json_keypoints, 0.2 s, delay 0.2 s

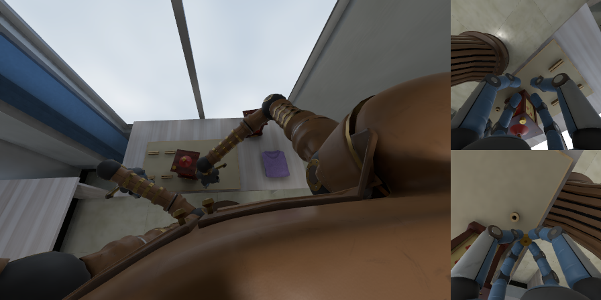R 373 -17 870, 1 0 -100, -77 64 -1, 21, tips 0 -21 177, 21 0 178, 0 20 177, -20 -1 178. L 431 340 997, 0 0 -100, 29 96 0, 36, tips 0 27 178, 28 0 179, 0 -28 179, -27 0 179. Camera 94 -22 1848, 41 -15 -90, -35 -94 0
{"right": {"points": [371.7, -16.7, 990.3, 388.5, -29.6, 870.4, 357.0, -3.5, 870.2], "thumb": [0.0, -20.5, 177.3], "index": [20.6, -0.2, 177.7], "middle": [0.2, 19.9, 177.1], "ring": [-19.8, -0.8, 177.6]}, "left": {"points": [431.2, 340.1, 1116.5, 439.5, 366.3, 996.5, 423.2, 313.1, 996.6], "thumb": [0.0, 27.1, 178.3], "index": [27.8, -0.3, 178.6], "middle": [0.0, -28.1, 179.0], "ring": [-27.4, 0.2, 178.6]}}

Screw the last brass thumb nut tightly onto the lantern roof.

{"right": {"points": [379.1, -23.1, 1029.4, 391.1, -28.1, 909.4, 367.0, -17.8, 909.4], "thumb": [0.0, -10.5, 171.3], "index": [6.2, -0.3, 170.2], "middle": [0.2, 7.9, 171.1], "ring": [-5.8, -0.8, 169.9]}, "left": {"points": [431.2, 340.0, 1116.7, 439.5, 365.9, 996.6, 423.2, 313.1, 996.8], "index": [27.8, -0.5, 178.6], "middle": [0.0, -28.2, 179.0], "ring": [-27.0, 0.0, 178.6]}}
